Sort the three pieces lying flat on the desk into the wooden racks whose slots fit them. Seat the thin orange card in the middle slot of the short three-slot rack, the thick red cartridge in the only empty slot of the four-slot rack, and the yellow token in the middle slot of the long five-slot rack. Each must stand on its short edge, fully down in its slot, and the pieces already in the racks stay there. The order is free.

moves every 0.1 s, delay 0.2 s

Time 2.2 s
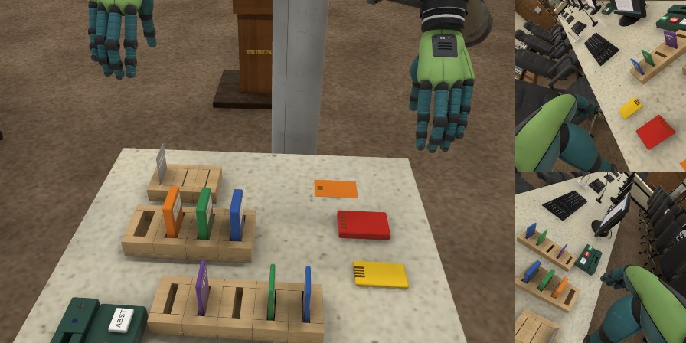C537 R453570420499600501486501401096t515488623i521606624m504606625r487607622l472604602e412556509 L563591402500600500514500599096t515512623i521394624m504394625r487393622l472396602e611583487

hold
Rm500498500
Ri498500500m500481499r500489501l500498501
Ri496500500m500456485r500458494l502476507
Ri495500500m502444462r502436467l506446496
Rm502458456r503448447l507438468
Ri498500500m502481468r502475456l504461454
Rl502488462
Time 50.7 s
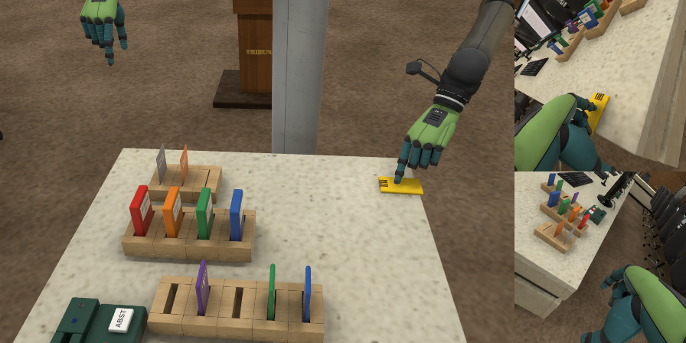C537 R420598495504600499490499400051t515502624i515592625m506544574r490540566l479539559e388505585 L582641441499600498571502571073t515512623i515392623m506456574r490460566l479461559e646574526

L505503514i501509503
L503500506i501510503
L502494502502500499500i501510503
L501489502i501508503
L500491501i500502501
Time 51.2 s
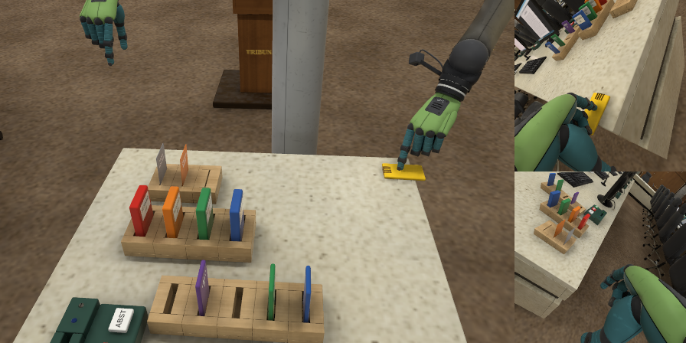C537 R420598495504600499490499400051t515502624i515592625m506544574r490540566l479539559e388505585 L586641450499600498571502571072t515512623i516394623m506456574r490460566l479461559e651568533

L500496500i499495499
Li499494498
hold
hold
hold
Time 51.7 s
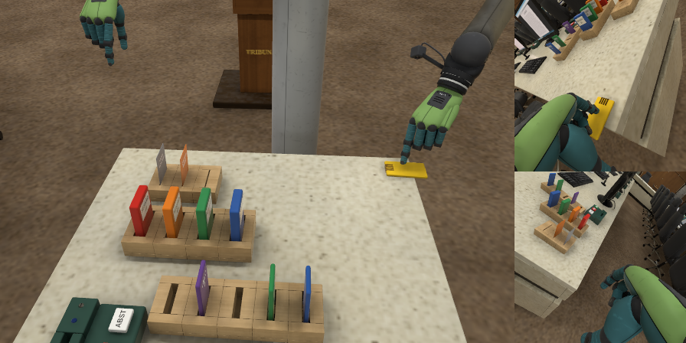C537 R420598495504600499490499400051t515502624i515592625m506544574r490540566l479539559e388505585 L587638451500600500571500571070t515512623i516397625m506456574r490460566l479461559e652566533

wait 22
Li501500500m500501505
Li504500500m499497522
Li506499500m498476542
Li507499500m499451544
Lm500442528
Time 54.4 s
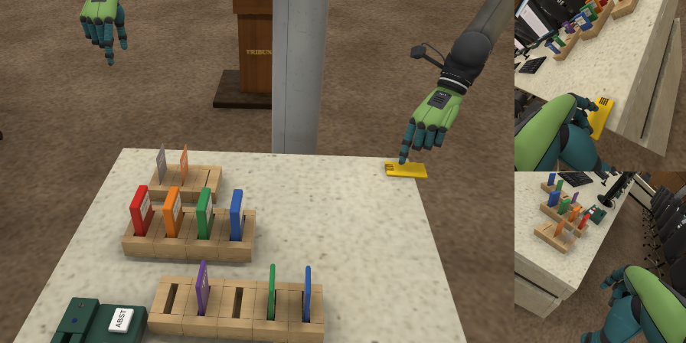C537 R420598495504600499490499400051t515502624i515592625m506544574r490540566l479539559e388505585 L587638451500600500571500571071t515512623i518395624m506456588r490460566l479461559e652566533

Lm502463509
Lm502480501
Lm501493500
hold
hold
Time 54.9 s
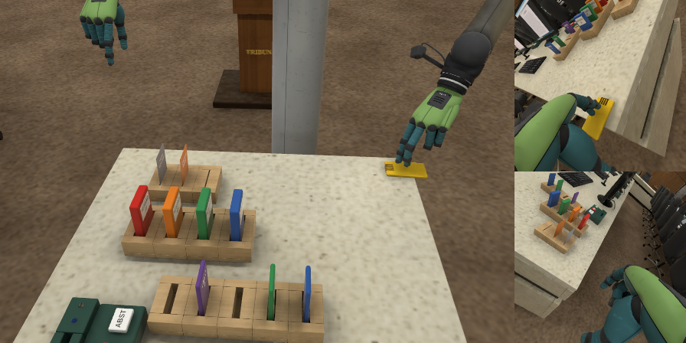C537 R420598495504600499490499400051t515502624i515592625m506544574r490540566l479539559e388505585 L587638451500600500571500571096t515512623i524394624m506396625r490460566l479461559e652566533

L501503502495500505500
L503506503489499511500t500497501i500504501m500503500
L505507503487499513500
L503507502487499513500t500492501i500506501
L501507499489498509500t500493501i500506501m500505500e518468469
